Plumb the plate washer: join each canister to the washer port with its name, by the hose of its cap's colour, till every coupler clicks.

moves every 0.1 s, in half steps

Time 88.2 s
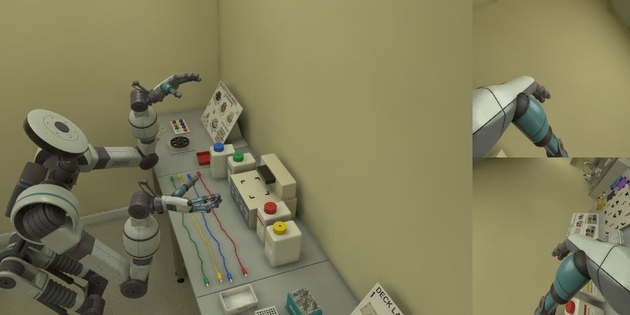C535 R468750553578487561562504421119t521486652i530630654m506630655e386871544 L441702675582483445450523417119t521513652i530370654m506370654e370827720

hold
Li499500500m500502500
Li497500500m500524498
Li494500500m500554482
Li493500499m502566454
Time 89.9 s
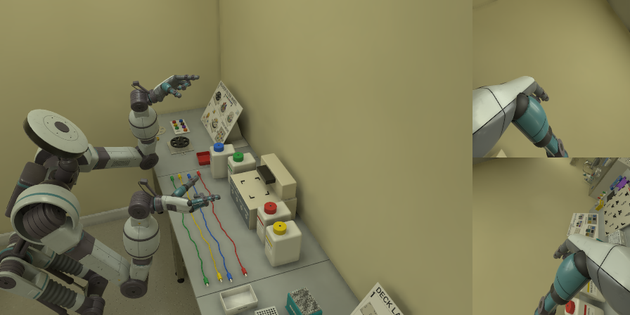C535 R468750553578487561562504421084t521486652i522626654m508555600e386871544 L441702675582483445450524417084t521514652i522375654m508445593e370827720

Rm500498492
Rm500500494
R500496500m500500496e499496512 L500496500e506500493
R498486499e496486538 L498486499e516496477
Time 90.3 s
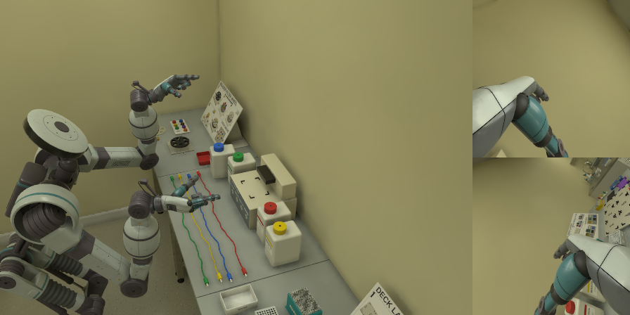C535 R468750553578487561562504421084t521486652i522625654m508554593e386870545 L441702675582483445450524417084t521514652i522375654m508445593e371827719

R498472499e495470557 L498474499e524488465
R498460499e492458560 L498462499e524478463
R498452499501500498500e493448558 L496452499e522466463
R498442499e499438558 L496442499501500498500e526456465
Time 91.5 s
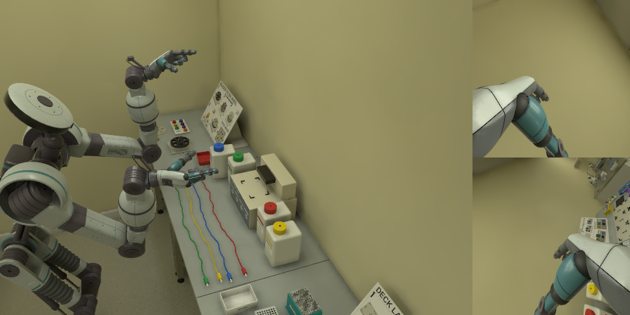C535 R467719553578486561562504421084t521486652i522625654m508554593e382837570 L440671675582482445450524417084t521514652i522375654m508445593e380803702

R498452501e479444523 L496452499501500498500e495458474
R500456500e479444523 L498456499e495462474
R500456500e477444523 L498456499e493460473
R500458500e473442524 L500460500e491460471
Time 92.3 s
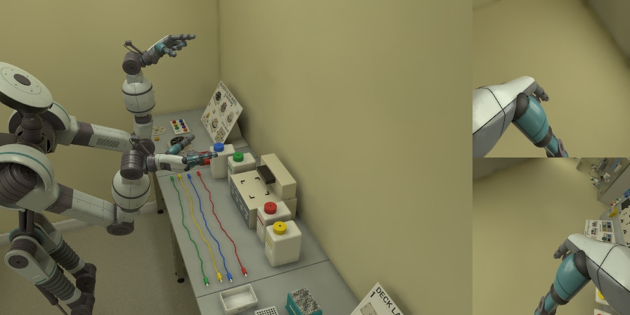C535 R467703553578486561562504421084t521486652i522625654m508554593e371814580 L440655675582482445450525417084t521514652i522375654m508445593e376788689

R508504502499500504500e465472524 L512502501499500504500e487496463
R506510502e485490517 L510510501e498504477
R504510501
hold
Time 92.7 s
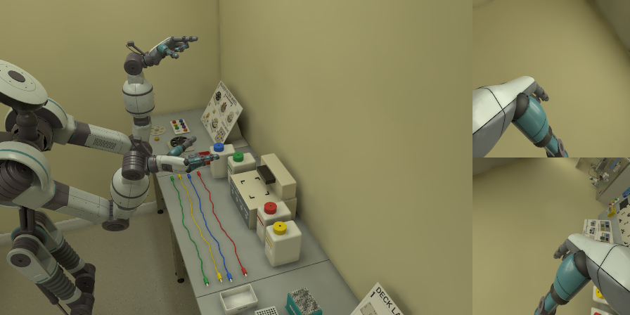C535 R468705553578488561562504421084t521486652i522625654m508554593e366812583 L442657675582483445449523417084t521514652i522375654m508445593e374789684

R498490499
hold
B505497505
B516490516
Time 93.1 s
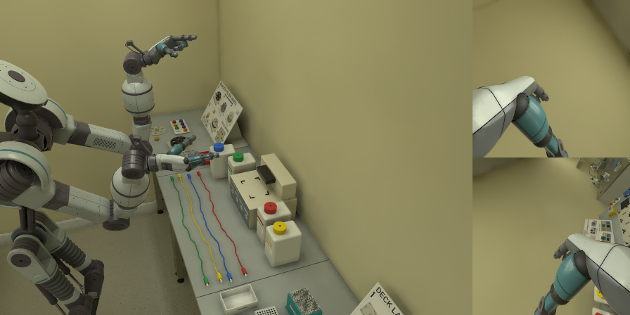C535 R468704555578487562562504422084t521486652i522625654m508554593e367811583 L441656676582482446450524416084t521514652i522375654m508445593e374788684

B529482529
B540475539
B545472543
B544473541
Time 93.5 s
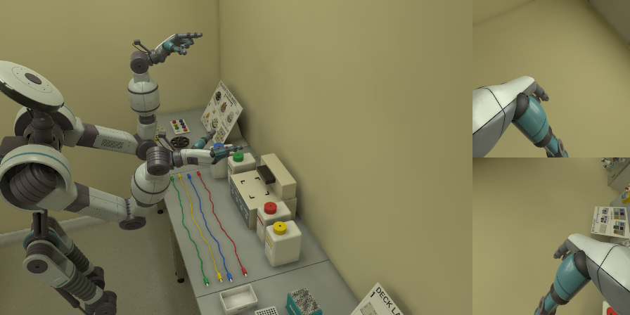C535 R491705567571488570571505429084t521486652i522625654m508554593e383811585 L450657685588483455460523412084t521514652i522375654m508445593e380788686

B535479534
L487496505 B522487523
hold
hold
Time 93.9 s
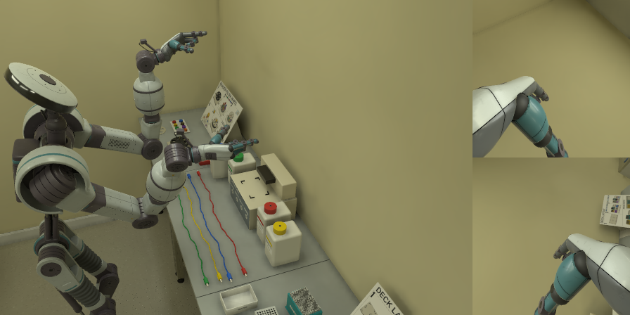C535 R500705576566488574575504433084t521486652i522625654m508554593e394811587 L453657691590483460465523409084t521514652i522375654m508445593e384788688

hold
hold
hold
hold
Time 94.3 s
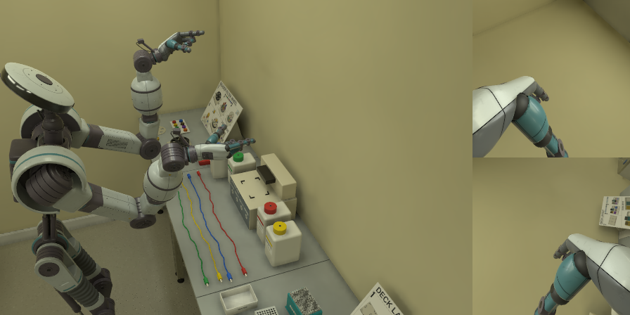C535 R498705575567488573574504433084t521486652i522625654m508554593e393811587 L451657691590483460465523409084t521514652i522375654m508445593e383788688

hold
hold
hold
hold
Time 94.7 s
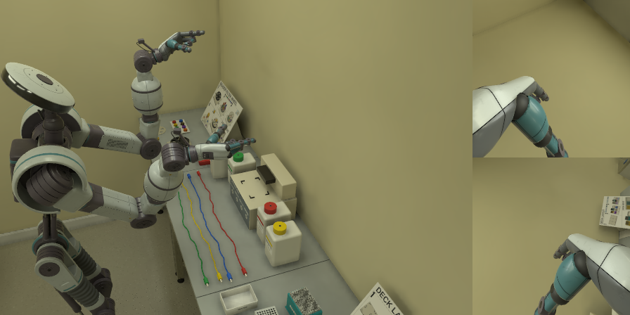C535 R498704575567487573574504433084t521486652i522625654m508554593e393811587 L451656691590482460465524409084t521514652i522375654m508445593e384788688

hold
hold
L503498499
L502496496503500499500
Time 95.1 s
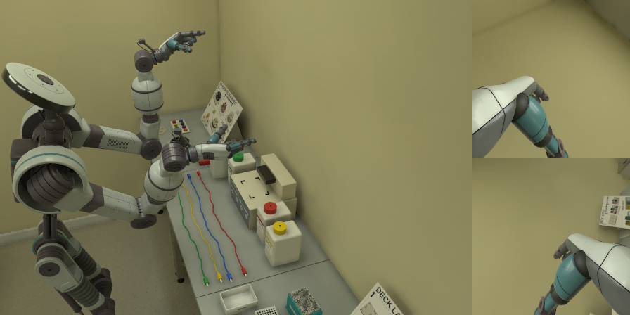C535 R499704575567487573574504433084t521486652i522625654m508554593e393811587 L452656691590483460465524409084t521514652i522375654m508445593e384788688

L503496493506498501500e493494515
L505496489508498502500e487492523
L508494488508498502500e486490526
L511494485510498502500e485488528
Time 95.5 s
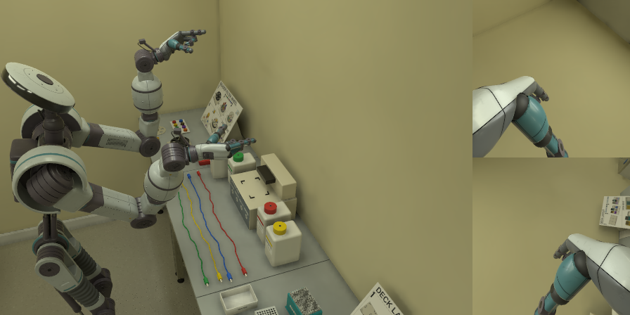C535 R498704575567487574574504433084t521486652i522625654m508554593e393811587 L453655689591486461466528410084t521514652i522375654m508445593e382786691

L515496483513496501500e483486532
L516496479514496502500e481486535
L517498477516496503500e477482540
L519500478518496504500e473478543
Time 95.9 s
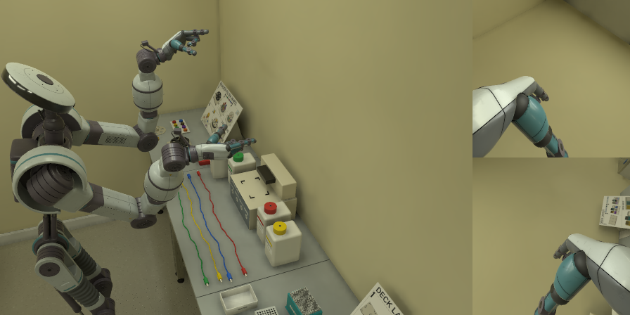C535 R499704575567487573574504433084t521486652i522625654m508554593e393811587 L457655684592492463468537413084t521514652i522375654m508445593e378783698

L521504479520496505500e469478547
L525510481522496506500e466478550
L527514480522496506500e461474550
L528522482523496507500e458472553
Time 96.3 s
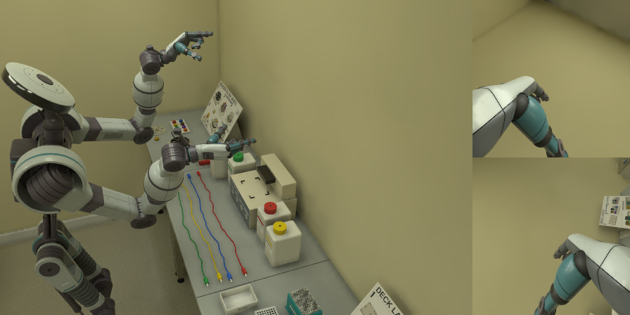C535 R499704575567487574574504433084t521486652i522625654m508554593e393811587 L462658680594501465469549419084t521514652i522375654m508445593e371778708

L529526485525496507500e452468555
L532536488524494509500e450468556
L530538492524494509500e446462554
L531552499525494512500e440462554
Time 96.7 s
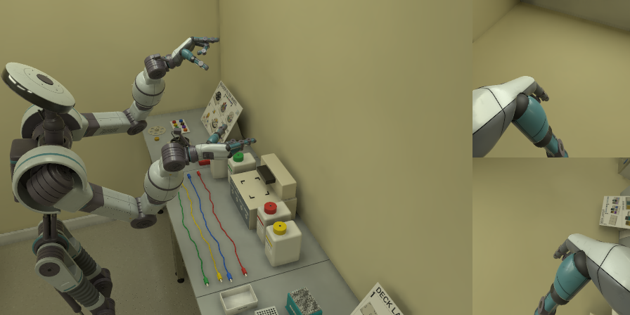C535 R499704575567487574574504433084t521486652i522625654m508554593e394811587 L469667678595513471469561427084t521514652i522375654m508445593e361771719

L531558505525494512500e435460554
L529564514525494512500e433458553
L527572523526494514500e430456551
L523580531526494516500e427454548
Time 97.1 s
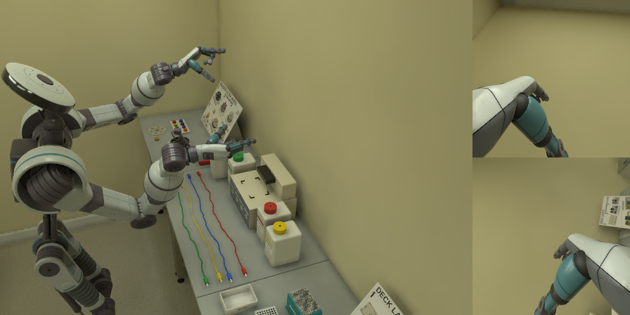C535 R499705575567487574574504433084t521486652i522625654m508554593e393811587 L475682681594527480466571438084t521514652i522375654m508445593e348763730

L519584540526494516500e422452545
L512592550523492517500e419452542
L505598560522492519500e417452536
L499600568522492519500e414452533
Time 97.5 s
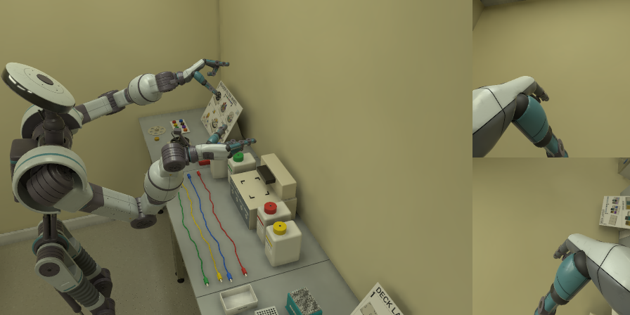C535 R499704575567487574574504433084t521486652i522625654m508554593e394811587 L477702693591541491461576449084t521514652i522375654m508445593e332754738

L491600575521492521500e414452528
L483606583519492520500e414454524
L473604587517492521500e414454519
L464606591516490523500e414454515
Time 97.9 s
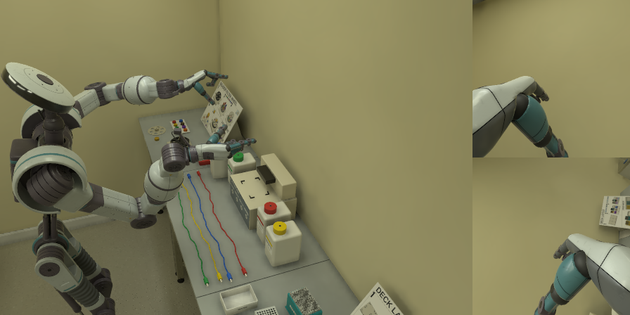C535 R499705575567487574574504433084t521486652i522625654m508554593e393811587 L473724711584553503453577456084t521514652i522375654m508445593e314745743

L455602596514490522500e415456511
L446602596514490522500e415458507
L439602597512490521500e417462503
L431592596510490520500e419462498
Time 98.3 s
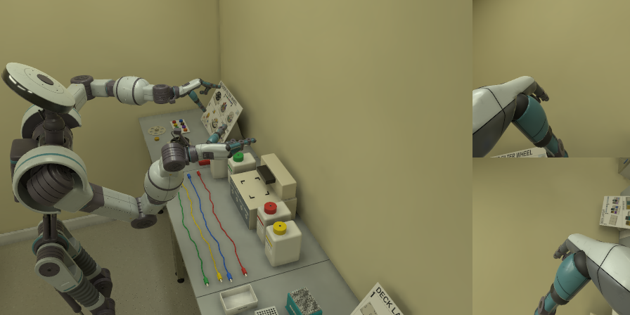C535 R498704575567487574574504433084t521486652i522625654m508554593e394811587 L461746731575564515445573460084t521514652i522375654m508445593e297736745

L426594593508492521500e421466494
L421586589506492520500e422466492
L417582583504490520500e432468490
L417578578505490518500
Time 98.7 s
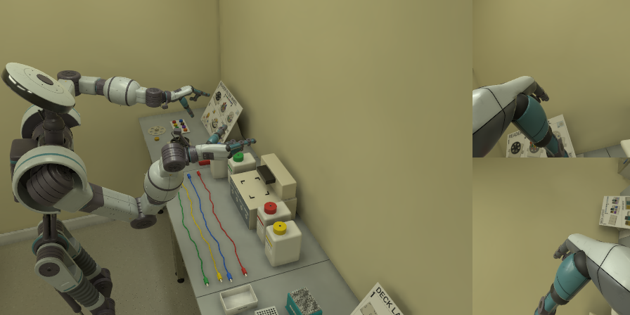C535 R498705575567487574574504433084t521486652i522625654m508554593e393811587 L444765750565573522438567459084t521514652i522375654m508445593e281729743

L415568573505490518500
L416568567503492517500
L418560559502492514500
L423556552500492513500
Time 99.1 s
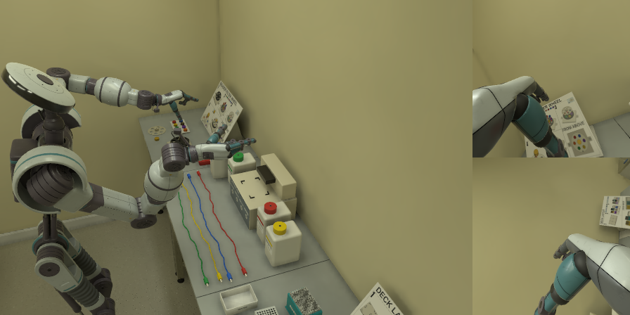C535 R498704575567487574574504433084t521486652i522625654m508554593e394811587 L426778764555579528434561457084t521514652i522375654m508445593e268724740

L428548546501492512500
L435542540499494511500e462492487
L441536532500494509500
L450530527498496508500
